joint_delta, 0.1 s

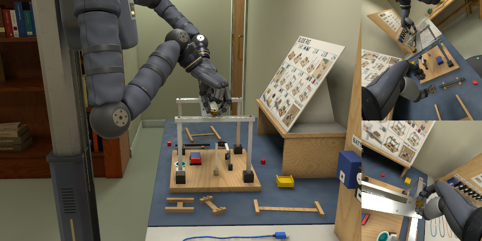R joints 2 19 -43 136 -17 -105 55, 362 -118 1076, 0 1 -100, 96 -27 0, 17, tips 15 30 124, 24 61 125, 7 63 125, -10 43 56, -22 42 51. L joints 81 77 -122 112 131 -31 -88, 358 261 1042, 2 -14 -99, -14 98 -14, 33, tips 15 -23 124, 23 -70 125, 6 -71 125, -10 -40 66, -22 -39 59. Torso joints 934. Base. Camera 251 -1112 1362, 1 95 -30, 100 -2 -2

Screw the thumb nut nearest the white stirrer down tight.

R494432501471407441537485t502512497i499494498m500494498r500500500l500500500 L500500500501500501500501t500499500i500501500m500500500r500500500l500500499 B500500500
